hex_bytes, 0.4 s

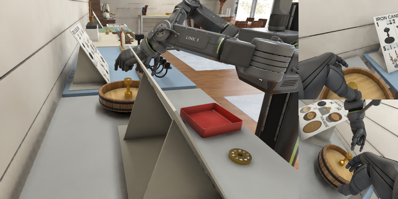R 2 260 863, -21 94 -26, -59 -33 -74, 44, tips 13 11 105, 18 67 106, 4 67 105, -11 68 102, -23 70 92. L -79 215 761, -23 84 50, 96 10 27, 45, tips 13 0 104, 13 -79 105, 5 -37 63, -8 -34 55, -18 -33 50. Base. Camera 366, 0 41 91, 100 -1 0

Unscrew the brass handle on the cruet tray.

8127CD7E180080080074A8008008008008008008008008008008008008008008007CD82D7D08A39F76BA70B800800800800800800800800800800800800800800800800800800
